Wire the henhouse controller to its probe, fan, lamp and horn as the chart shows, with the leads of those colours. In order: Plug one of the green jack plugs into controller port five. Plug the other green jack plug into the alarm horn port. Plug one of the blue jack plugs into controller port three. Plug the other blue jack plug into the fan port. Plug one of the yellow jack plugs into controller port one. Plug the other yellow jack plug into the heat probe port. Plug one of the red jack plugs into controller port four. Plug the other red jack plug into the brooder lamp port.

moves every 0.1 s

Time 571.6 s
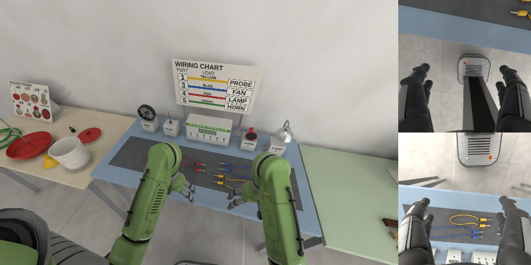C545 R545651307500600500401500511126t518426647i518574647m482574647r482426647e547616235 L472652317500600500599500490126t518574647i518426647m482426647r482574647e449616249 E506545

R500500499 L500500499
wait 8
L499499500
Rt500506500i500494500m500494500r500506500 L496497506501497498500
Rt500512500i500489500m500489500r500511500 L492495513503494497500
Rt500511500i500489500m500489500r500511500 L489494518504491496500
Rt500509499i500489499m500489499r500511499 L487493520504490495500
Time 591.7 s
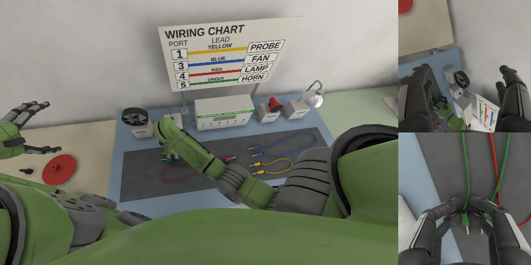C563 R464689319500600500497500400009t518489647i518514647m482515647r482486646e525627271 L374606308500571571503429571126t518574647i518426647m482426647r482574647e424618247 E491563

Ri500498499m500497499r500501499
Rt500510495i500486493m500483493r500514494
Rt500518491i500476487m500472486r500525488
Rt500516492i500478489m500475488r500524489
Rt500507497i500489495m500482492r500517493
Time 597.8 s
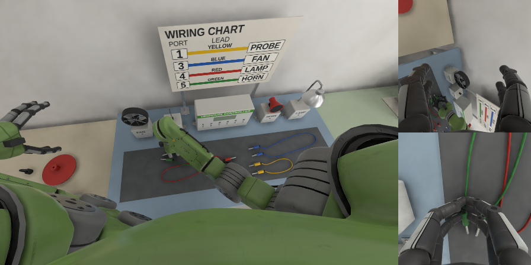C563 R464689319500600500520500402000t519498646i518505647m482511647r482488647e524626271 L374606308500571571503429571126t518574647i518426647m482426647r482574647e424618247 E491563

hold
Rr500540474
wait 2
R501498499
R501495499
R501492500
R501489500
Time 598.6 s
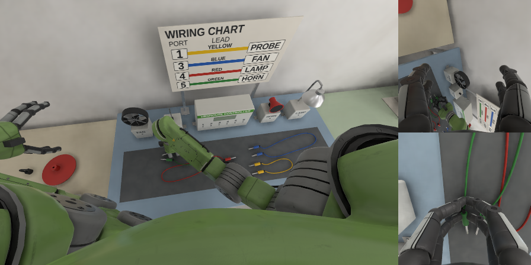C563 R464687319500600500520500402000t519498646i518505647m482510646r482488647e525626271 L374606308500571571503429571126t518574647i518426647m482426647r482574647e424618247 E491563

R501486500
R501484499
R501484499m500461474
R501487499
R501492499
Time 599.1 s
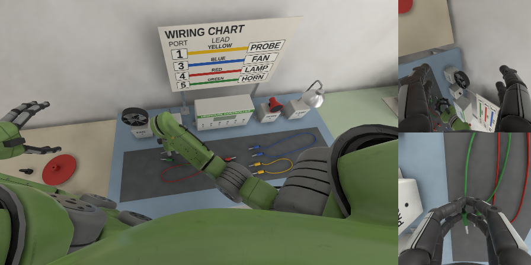C563 R465680319500600500520500402000t519498646i518505647m482510646r482488647e525624271 L374606308500571571503429571126t518574647i518426647m482426647r482574647e424618247 E491563

hold
hold
R501499500
R502498500
R507494499500501500500
R513490499500503500500
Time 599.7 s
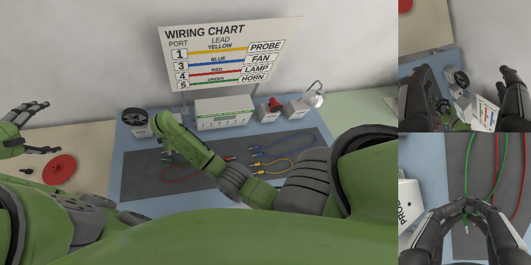C563 R466679319500600500519500402000t519499646i518505647m482510646r482488647e525623271 L374606308500571571503429571126t518574647i518426647m482426647r482574647e424618247 E491563

R518488500500506500500
R520489500500509500500
R522491500500511500500
R523491501500512500500
R524492502500513500500
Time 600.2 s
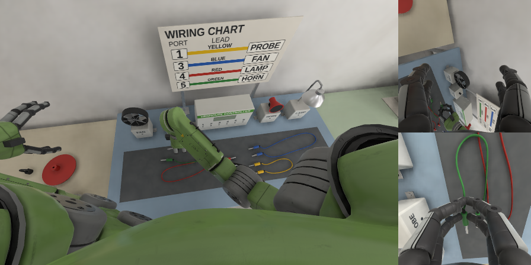C563 R475673320500600500503500400000t519499646i518505647m482510646r482488647e531623267 L374606308500571571503429571126t518574647i518426647m482426647r482574647e424618247 E491563

R525493502500514500500
R527494502500515499500
R529495502500516499500
R529496502500516500500
R529497502500517500500
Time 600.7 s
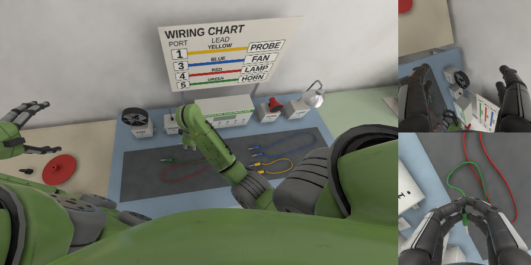C563 R489671322499600500476500403000t519499645i518505647m482510646r482488647e538623263 L374606308500571571503429571126t518574647i518426647m482426647r482574647e424618247 E491563

R530497502500517499500
R530498502500517499500
R531499502500518499500
R531500503500518500500
R530499504500518500500
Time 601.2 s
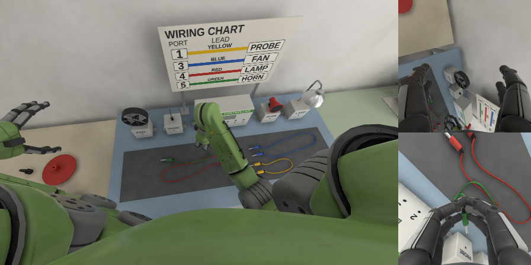C563 R505670323499600500447500415000t519499645i518505647m482510646r482488647e542624258 L374606308500571571503429571126t518574647i518426647m482426647r482574647e424618247 E491563

R530500504500518499500
R530501504500519499500
R529502504500519499500
R528501504500518500500
R528501503500518500500
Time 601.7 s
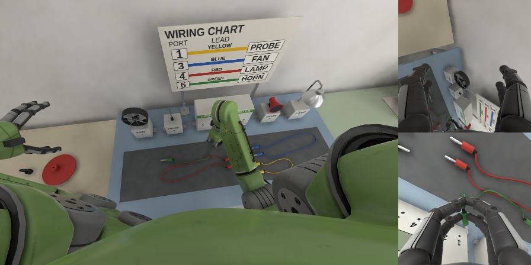C563 R519670326499600500422500438000t519499645i518505647m482510646r482488647e544625255 L374606308500571571503429571126t518574647i518426647m482426647r482574647e424618247 E491563

R527502503500518499500
R526504504500518499500
R525505505500517499500
R524505505500517500500e500500500
R523504505500517500500
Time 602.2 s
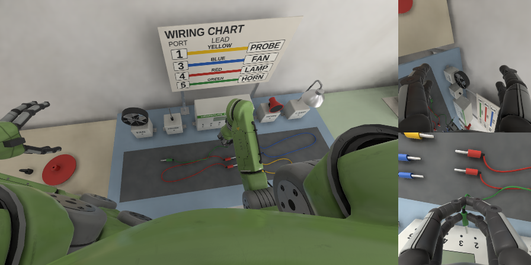C563 R533673329499600500406499465000t519499645i518505647m482510646r482488647e544626254 L374606308500571571503429571126t518574647i518426647m482426647r482574647e424618247 E491563

R522505504500516499500
R520505505501515499500
R519505507501514499500
R519506508500512500500
R519509509500510500500
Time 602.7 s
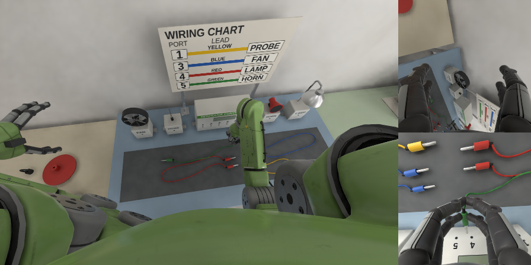C563 R543676332500600500400500491000t519499645i518505647m482510646r482488647e544628257 L374606308500571571503429571126t518574647i518426647m482426647r482574647e424618247 E491563

R518511512500506500500
R515512515
R510511518
R505508517501500499500
R501504511
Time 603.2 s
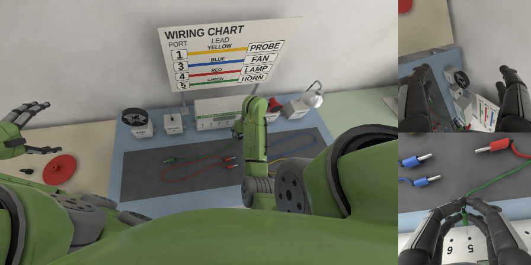C563 R549682340500600499400500497000t519499645i518505647m482510646r482488647e544630264 L374606308500571571503429571126t518574647i518426647m482426647r482574647e424618247 E491563

hold
hold
hold
R501499499
hold
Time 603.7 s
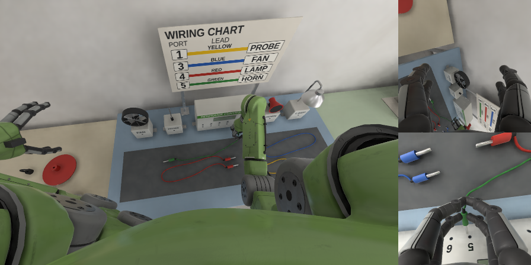C563 R549682341500600500400500496000t519499645i518505647m482510646r482489647e544630265 L374606308500571571503429571126t518574647i518426647m482426647r482574647e424618247 E491563

hold
R499498500
R498496500
R498495500500499500500
R498496500
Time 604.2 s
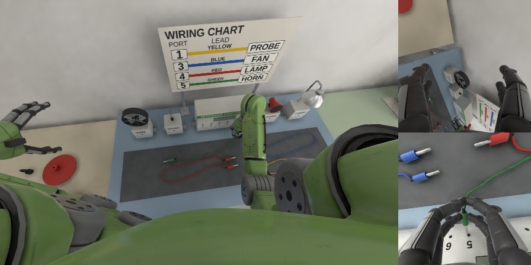C563 R548681342500600500400500496000t519499645i518505647m482510646r482489647e544630266 L374606308500571571503429571126t518574647i518426647m482426647r482574647e424618247 E491563

hold
hold
R500499499
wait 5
R500500499
R500500500
R500500502
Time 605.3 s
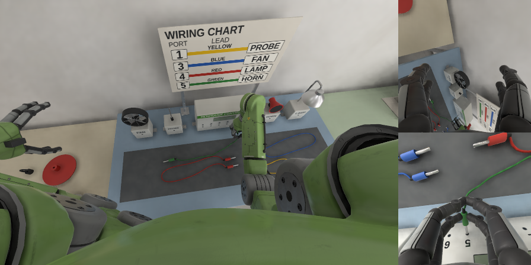C563 R548680342500600500400500496000t519499645i518505647m482510646r482489647e544630266 L374606308500571571503429571126t518574647i518426647m482426647r482574647e424618247 E491563

R499500503
R499500503
R500499503
R500499503
R500499503
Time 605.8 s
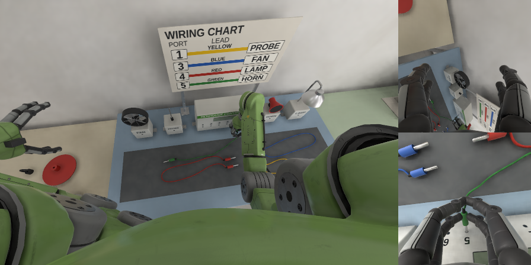C563 R547680344500600500400500496000t519499645i518505647m482510646r482489647e544629268 L374606308500571571503429571126t518574647i518426647m482426647r482574647e424618247 E491563

R500499504
R500499504
R500500505
R500500505
R500499506
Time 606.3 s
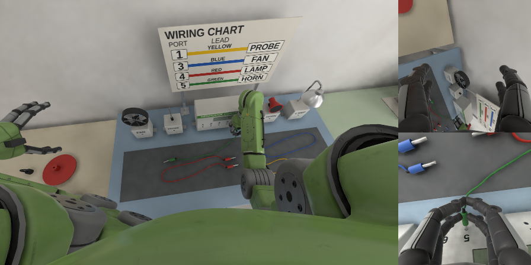C563 R547680346500600500400500496000t519499645i518505647m482510646r482488647e544629271 L374606308500571571503429571126t518574647i518426647m482426647r482574647e424618247 E491563

R500499506
R500499506
R500499506
R500499507
R500499507
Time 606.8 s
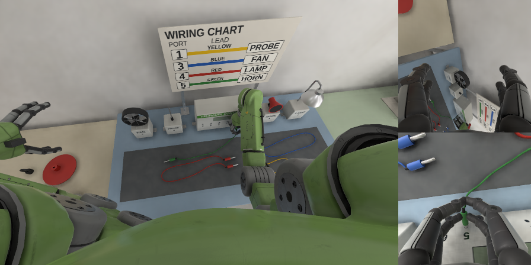C563 R546680349500600499400500496000t519499645i518505647m482510646r482488647e544629273 L374606309500571571503429571126t518574647i518426647m482426647r482574647e424618248 E491563

R500500500
hold
hold
hold
hold
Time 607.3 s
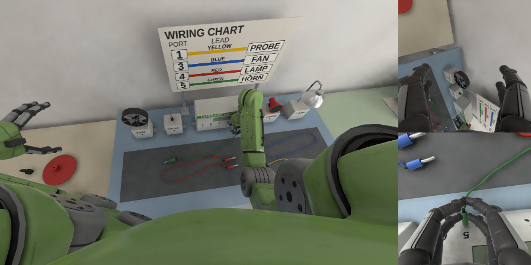C563 R546680348500600500400500496000t519499645i518505647m482510646r482488647e544629272 L374606308500571571503429571126t518574647i518426647m482426647r482574647e424618247 E491563

hold
hold
R500500500
R500500501
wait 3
R500500502
hold
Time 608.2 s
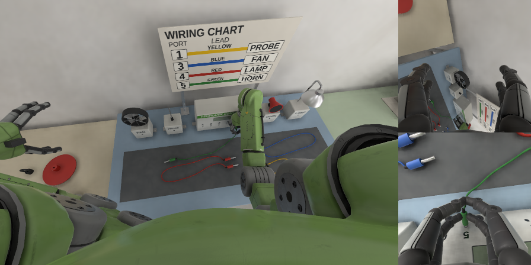C563 R546680348500600500400500496000t519499645i518505647m482510646r482488647e544629272 L374606308500571571503429571126t518574647i518426647m482426647r482574647e424618247 E491563

hold
hold
hold
R500499503
R500499504
hold
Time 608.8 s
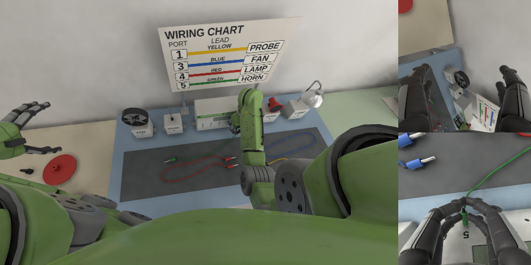C563 R546680349500600500400500496000t519499645i518505647m482510646r482488647e544629273 L374606308500571571503429571126t518574647i518426647m482426647r482574647e424618248 E491563

R500500505
hold
R500499505
R500499506
hold
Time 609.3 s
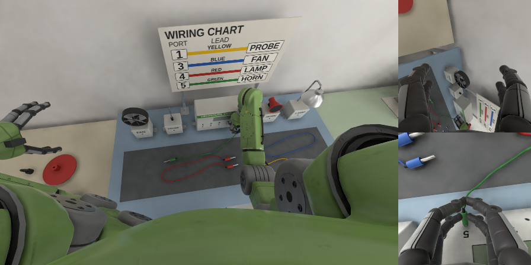C563 R546680349500600499400500496000t519499645i518505647m482510646r482488647e544629274 L374606309500571571503429571126t518574647i518426647m482426647r482574647e424618248 E491563

hold
hold
R500499505
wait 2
R500500504
hold
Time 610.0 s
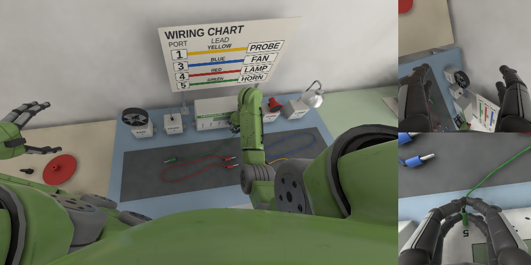C563 R546680350500600499400500496000t519499645i518505647m482510646r482488647e544629274 L374606308500571571503429571126t518574647i518426647m482426647r482574647e424618248 E491563

hold
hold
R500499505
R499499506
hold
R500500506
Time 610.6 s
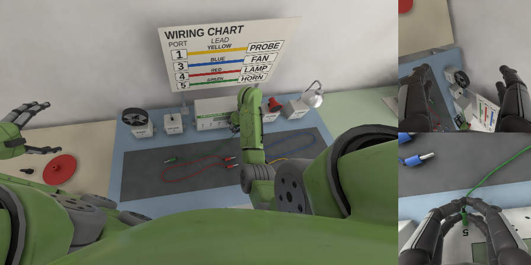C563 R546680350500600499400500496000t519499645i518505647m482510646r482488647e544629275 L374606309500571571503429571126t518574647i518426647m482426647r482574647e424618248 E491563

R500500506
R500499506
R500499506
R500500507
hold
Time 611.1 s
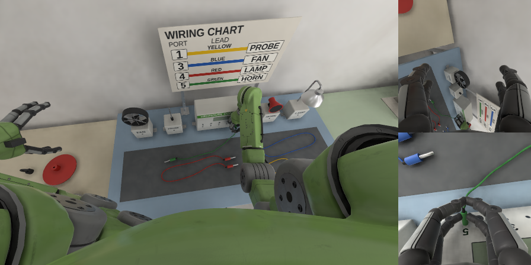C563 R546680351500600499400500496000t519499645i518505647m482510646r482488647e544629276 L374606309500571571503429571126t518574647i518426647m482426647r482574647e424618248 E491563

R500499507
hold
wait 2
R500500505
R500500503
R500499502
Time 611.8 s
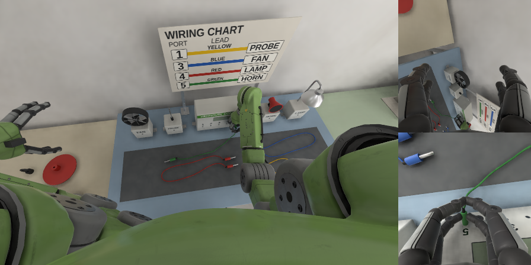C563 R546680351500600500400500496000t519499645i518505647m482510646r482488647e544629276 L374606309500571571503429571126t518574647i518426647m482426647r482574647e424618248 E491563

R501499501
R501499500
hold
hold
R501500500
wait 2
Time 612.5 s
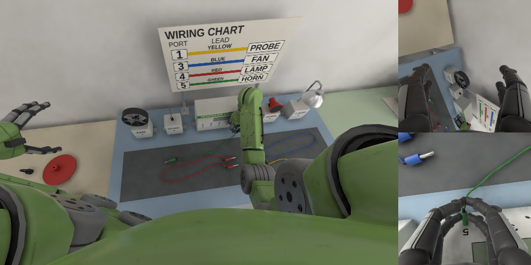C563 R546680350500600500400500496000t519499645i518505647m482510646r482488647e544629274 L374606308500571571503429571126t518574647i518426647m482426647r482574647e424618247 E491563

hold
R501500499
R501500498
hold
R501500498
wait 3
Rt500521486i500465475m500465477r500536477
R500500499t500505495i500483489m500482490r500520490
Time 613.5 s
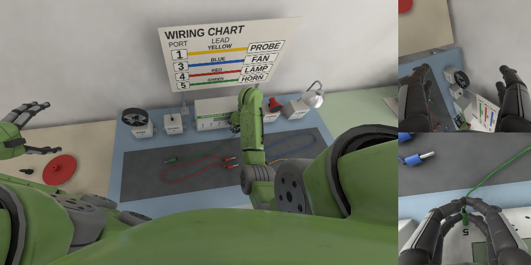C563 R546680350500600500400500495000t519499645i518505647m482510646r482488647e544629273 L374606308500571571503429571126t518574647i518426647m482426647r482574647e424618247 E491563

Rt500486500i500507498m500503498r500498498
R500498499t500482501i500516500m500511500r500491500
R501491497t500483502i500520501m500512501r500490500
R500482495i500514501m500511501r500490500
R498477491i500505500m500505500r500496500
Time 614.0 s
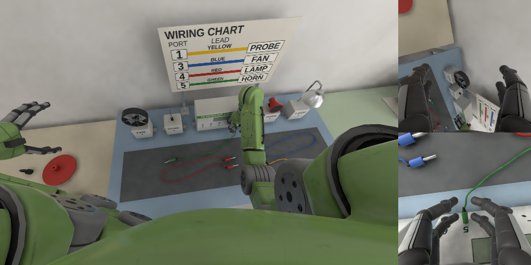C563 R546677349500600500400500496026t519480646i518521646m482521647r482479646e544628273 L374606308500571571503429571126t518574647i518426647m482426647r482574647e424618247 E491563

R495476488m500501500
R491478485500499500500m500499500r500501500
R489481485500498500500
R492488489
hold
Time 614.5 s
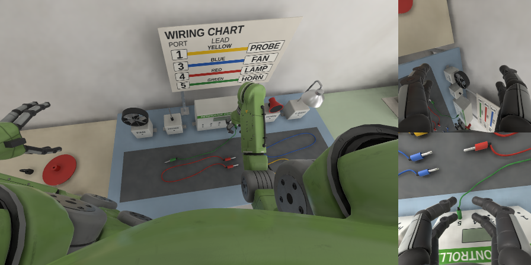C563 R542667343501600501400501494027t519478647i518522646m482522646r482478646e544625268 L374606308500571571503429571126t518574647i518426647m482426647r482574647e424618247 E491563

hold
hold
R495497494500494501500
R489494489500488500500
R486493486500485500500
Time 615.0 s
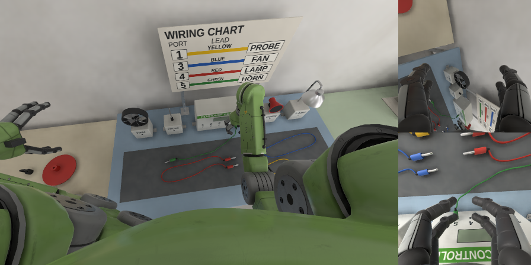C563 R540666340500600501401500486027t519478647i518522646m482522646r482478646e543624266 L374606308500571571503429571126t518574647i518426647m482426647r482574647e424618247 E491563

R486494487500485500500
R486495488500484500500
R485496490500483500500
R483497490499483500500
R482498489499483501500
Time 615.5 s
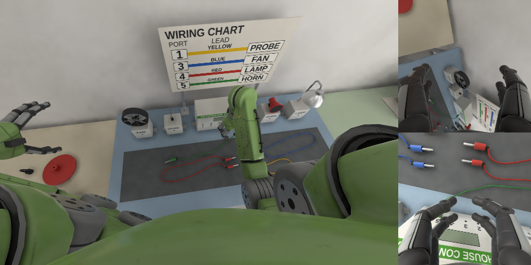C563 R532663335501600501409501458027t519478647i518522646m482522646r482478646e543622261 L374606308500571571503429571126t518574647i518426647m482426647r482574647e424618247 E491563

R481498488500482501500
R481498488500482500500
R480499488500482500500
R480500489500481501500
R479500489500481501500
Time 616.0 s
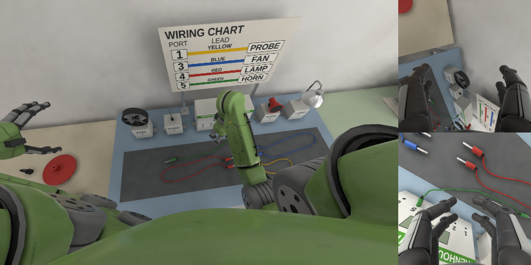C563 R522663330500600501426501433027t519478647i518522646m482522646r482478646e543621258 L374606308500571571503429571126t518574647i518426647m482426647r482574647e424618247 E491563

R478500489500481500500
R477501489500481500500
R476502489499481501500
R476502489499481501500
R476502490500481501500
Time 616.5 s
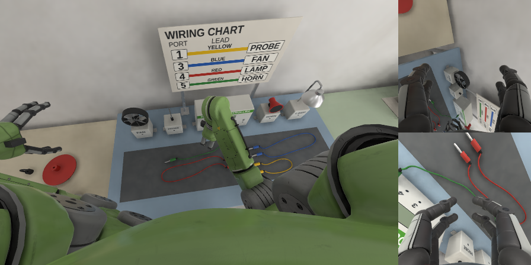C563 R509663324500600500456500410027t519478647i518522646m482522646r482478646e543620257 L374606308500571571503429571126t518574647i518426647m482426647r482574647e424618247 E491563

R475503490500482500500
R475504490500482500500
R475504491500482501500
R476504491500482501500
R475505491500483501500
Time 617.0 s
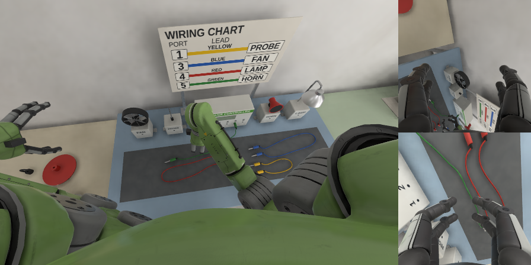C563 R495666319501600500488500401027t519478647i518522646m482522646r482478646e541621259 L374606308500571571503429571126t518574647i518426647m482426647r482574647e424618247 E491563

R475506491500484501500
R475507491500484501500
R476507491500484501500e492499505
R476509492500485501500
R477511493500486501500
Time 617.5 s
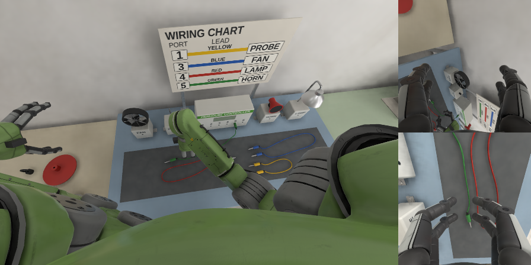C563 R482670315500600500516500401027t519478647i518522646m482522646r482478646e537622262 L374607308500571571503429571126t518574647i518426647m482426647r482574647e424619247 E491563

R478512493500486500500
R478512494500488501500
R480515494500492501500
R483518495500496501500
R489519497
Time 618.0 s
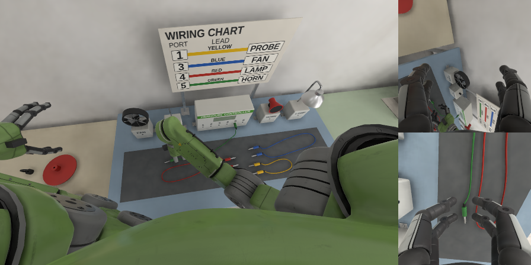C563 R471678312501600499534499406027t519478647i518522646m482522646r482478646e531624265 L374607308500571571503429571126t518574647i518426647m482426647r482574647e424619247 E491563

R494518498
R499512499
R501504499
hold
hold
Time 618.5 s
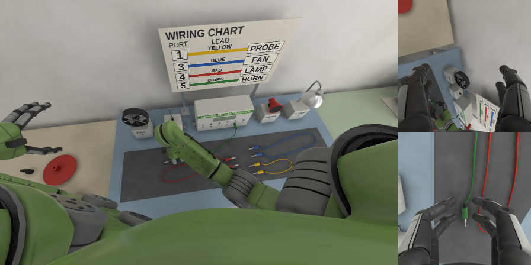C563 R469683311500600499534499406027t519478647i518522646m482522646r482478646e531626265 L374607308500571571503429571126t518574647i518426647m482426647r482574647e424619247 E491563

R500505498501499500500
R499510496501498500500
R499512496500498500500
R499511497
R501509498
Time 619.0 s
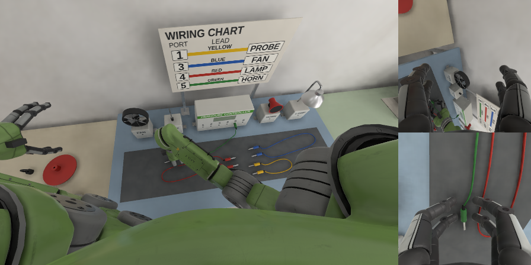C563 R468687311500600500536500407027t519478647i518522646m482522646r482478646e530628265 L374607308500571571503429571126t518574647i518426647m482426647r482574647e424619247 E491563

R501507499
R502505499
R501503499
R501501499
hold
hold
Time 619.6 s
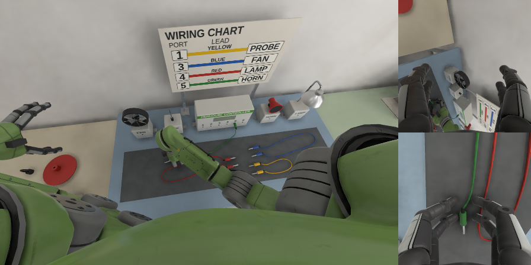C563 R468690310500600500536500407027t519479647i518522646m482522646r482478646e531628265 L374607308500571571503429571126t518574647i518426647m482426647r482574647e424619247 E491563

Rt500505500i500496500m500496500r500504500
R502501499
Rt500505500
Rt500506499i500496500m500495500r500504500
Rm500496500r500504500
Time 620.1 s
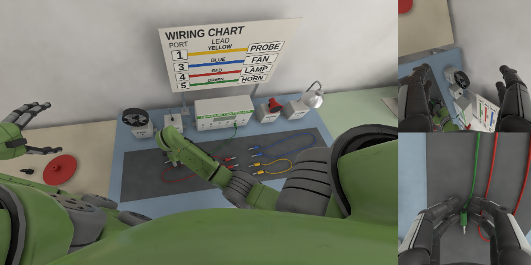C563 R468690310500600500536500407018t519483647i518517646m482517646r482483646e531628265 L374607308500571571503429571126t518574647i518426647m482426647r482574647e424619247 E491563

Rt500506499i500496500m500496500r500504500
Rt500505500i500496500m500496500r500504500
Ri500496500m500495500r500505500
Rt500504500i500496500r500505500
Rt500504500i500496500m500495500r500505500
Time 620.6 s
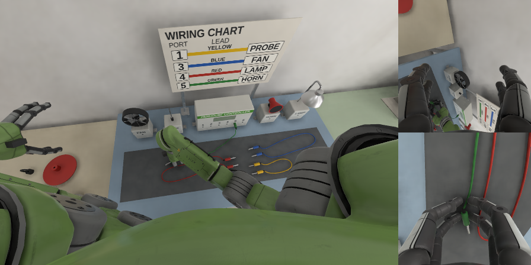C563 R468690310500600500536500407006t519490646i518513646m482515647r482486647e531628265 L374607308500571571503429571126t518574647i518426647m482426647r482574647e424619247 E491563

Rt500504500i500496500m500497500r500500499
Rt500504500i500495500m500499499r500500499
Rt500504500i500495500m500499499
Rt500504500i500495500
Rt500504500i500494500r500500501
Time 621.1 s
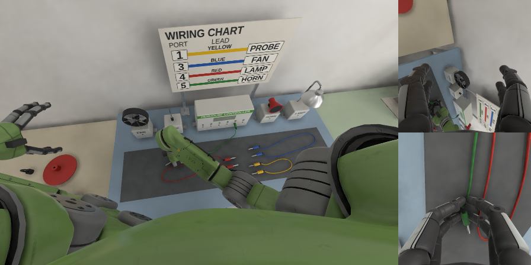C563 R468690310500600500536500407000t519496647i518510647m482514647r482485647e531628265 L374607308500571571503429571126t518574647i518426647m482426647r482574647e424619247 E491563

Rt500505500r500500501
Rt500504500i500493499r500501500
Ri500492499r500501499
hold
Ri500491498
